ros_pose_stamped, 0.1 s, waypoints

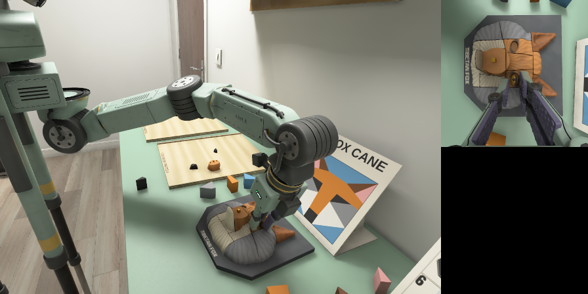R 520 -492 926, 5 34 -94, 99 -14 0, 17. Base. Camera 216 -781 1311, 50 74 -45, 83 -55 2
pose: {position: {x: 0.5197, y: -0.4925, z: 0.9262}, orientation: {x: -0.744, y: -0.645, z: -0.131, w: 0.114}}
gripper: {position: 0.0170}
base: {forward: 0.0000, left: 0.0000, turn_left: 0.000}

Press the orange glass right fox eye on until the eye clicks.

pose: {position: {x: 0.5196, y: -0.4922, z: 0.9258}, orientation: {x: -0.740, y: -0.650, z: -0.129, w: 0.116}}
gripper: {position: 0.0172}
base: {forward: -0.0007, left: -0.0006, turn_left: 0.000}
